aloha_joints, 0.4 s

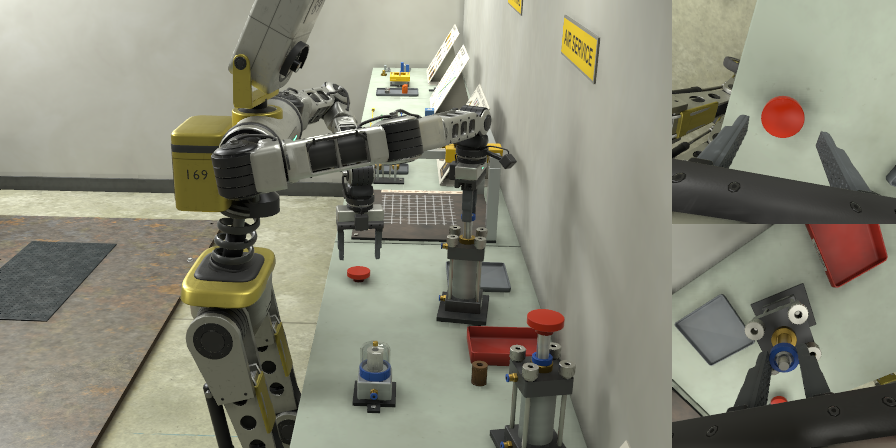R joints 99 -14 -101 50 -75 85 -103, 481 115 237, 0 0 -100, -24 -97 0, 30. L joints 77 77 -118 141 -125 69 -8, 228 264 71, 0 0 -100, 98 19 0, 77. Torso joints 469. Base. Camera 388 -1694 865, -10 93 -34, 99 11 0
[1.347, 1.349, -2.051, 2.461, -2.174, 1.197, -0.135, 0.70, 1.727, -0.243, -1.767, 0.875, -1.307, 1.491, -1.803, 0.27, 0.469, 0.000, 0.000, 0.000]

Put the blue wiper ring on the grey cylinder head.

[1.347, 1.349, -2.051, 2.461, -2.174, 1.197, -0.135, 0.70, 1.665, -0.245, -1.801, 0.880, -1.339, 1.436, -1.796, 0.00, 0.469, 0.000, 0.000, 0.000]
